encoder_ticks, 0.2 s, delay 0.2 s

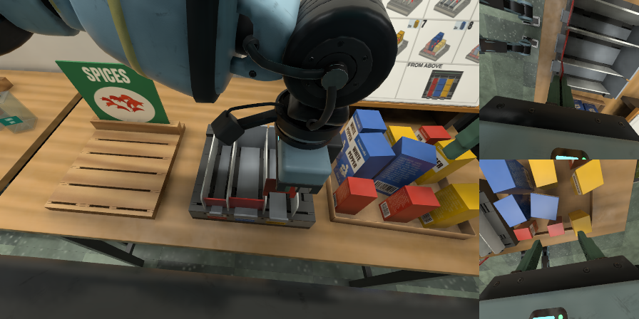R joints 129 70 -78 119 104 -107 52, 411 -341 1033, 0 0 -100, -1 -100 0, 70. L joints 141 6 -95 107 -70 82 9, 358 -50 991, 0 0 -100, 100 -1 0, 2. Torso joints 382. Base. Camera 196 6 1274, 58 5 -81, 8 -100 0
3518,2840,1158,3404,3232,833,2644,70,3648,2112,969,3268,1256,2977,2146,2,382,0,0,2048

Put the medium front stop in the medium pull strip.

3515,2841,1156,3405,3231,836,2643,70,3640,2092,951,3257,1243,2955,2151,0,384,0,0,2048
